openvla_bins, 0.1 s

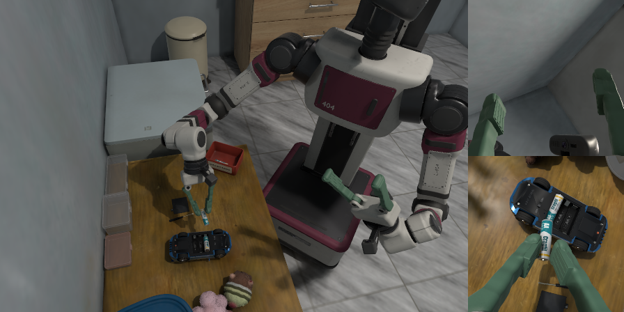R -91 153 911, 10 95 30, -94 19 -27, 12. L 230 47 619, -63 -64 -44, 53 6 -85, 100. Camera 909, 3 -65 -76

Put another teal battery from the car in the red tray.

133 113 140 132 117 115 29 128 128 128 128 128 128 255
